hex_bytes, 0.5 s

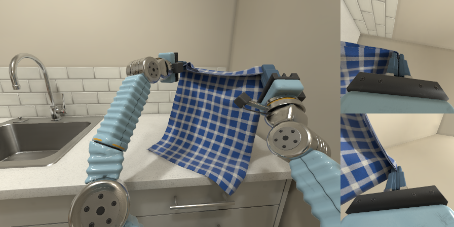R 265 5 417, 16 -58 80, -11 -82 -57, 3. L 48 -12 606, 54 -9 84, -5 -100 -8, 7. Camera 1201, 0 29 96, 100 0 0

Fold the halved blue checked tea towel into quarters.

7B66227808FB7E57DBFFA8015D783B9637A27F6ED7
